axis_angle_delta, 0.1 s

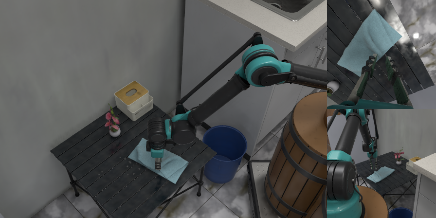R 166 723 511, 5 -1 -100, -100 5 -5, 28. Camera -718 691 1897, 65 1 -76, 1 -100 0

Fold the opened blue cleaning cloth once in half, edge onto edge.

position: -0.3 -1.0 0.0; rotation: 0.02 0.08 1.00 9.0
